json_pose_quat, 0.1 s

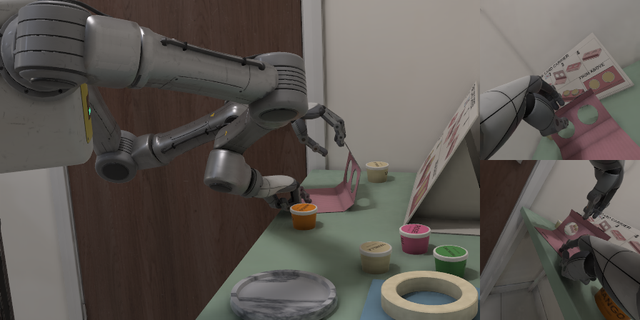R 561 204 784, 35 11 -93, 89 26 37, 0, tips 27 85 102, 31 119 131, 5 44 71, -11 41 63. L 676 243 932, 49 -13 -86, -83 23 -51, 27, tips 16 -36 134, 25 -79 135, 7 -78 135, -11 -77 131. Base. Camera 107 -1231 1334, 22 94 -26, 97 -25 -6
{"right": {"position": [0.561, 0.204, 0.784], "rotation": [0.108, 0.587, 0.787, 0.153], "gripper": 0.000, "thumb": [0.027, 0.085, 0.102], "index": [0.031, 0.119, 0.131], "middle": [0.005, 0.044, 0.071], "ring": [-0.011, 0.041, 0.063]}, "left": {"position": [0.676, 0.243, 0.932], "rotation": [0.160, -0.584, 0.768, -0.209], "gripper": 0.027, "thumb": [0.016, -0.036, 0.134], "index": [0.025, -0.079, 0.135], "middle": [0.007, -0.078, 0.135], "ring": [-0.011, -0.077, 0.131]}, "base": [0.000, 0.000, 0.000]}

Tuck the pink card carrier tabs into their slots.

{"right": {"position": [0.560, 0.202, 0.778], "rotation": [0.101, 0.590, 0.789, 0.138], "index": [0.029, 0.104, 0.135], "middle": [0.006, 0.044, 0.070]}, "left": {"position": [0.691, 0.238, 0.941], "rotation": [0.117, -0.595, 0.780, -0.157], "gripper": 0.053, "thumb": [0.013, -0.018, 0.134], "index": [0.025, -0.092, 0.135], "middle": [0.007, -0.090, 0.135], "ring": [-0.011, -0.089, 0.131]}}
